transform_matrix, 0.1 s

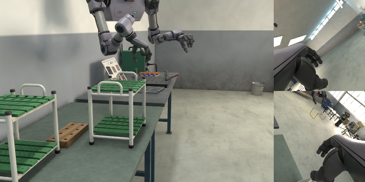R 460 -139 380, 2 2 -100, 26 97 3, 49, tips 15 15 124, 23 79 125, 5 79 125, -11 40 65, -27 38 59. L 394 281 431, 62 -11 -77, -74 24 -63, 43, tips 15 -18 124, 23 -76 126, 5 -75 126, -11 -40 66, -27 -38 60. Base. Camera 1829 -1043 556, -82 53 -21, 54 84 0
right matrix: -0.967 0.255 0.015 0.460 0.256 0.967 0.023 -0.139 -0.009 0.026 -1.000 0.380; gripper: 0.049; thumb: 0.015 0.015 0.124; index: 0.023 0.079 0.125; middle: 0.005 0.079 0.125; ring: -0.011 0.040 0.065; little: -0.027 0.038 0.059
left matrix: -0.258 -0.737 0.625 0.394 -0.964 0.240 -0.114 0.281 -0.066 -0.632 -0.772 0.431; gripper: 0.043; thumb: 0.015 -0.018 0.124; index: 0.023 -0.076 0.126; middle: 0.005 -0.075 0.126; ring: -0.011 -0.040 0.066; little: -0.027 -0.038 0.060
base: 0.000 0.000 0.000

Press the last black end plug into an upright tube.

right matrix: -0.967 0.254 0.009 0.459 0.254 0.967 0.025 -0.138 -0.002 0.026 -1.000 0.381; gripper: 0.050; thumb: 0.015 0.014 0.124; index: 0.024 0.080 0.125; ring: -0.011 0.040 0.066
left matrix: -0.257 -0.737 0.625 0.394 -0.964 0.240 -0.114 0.281 -0.066 -0.632 -0.772 0.431; ring: -0.012 -0.040 0.065; little: -0.027 -0.038 0.059
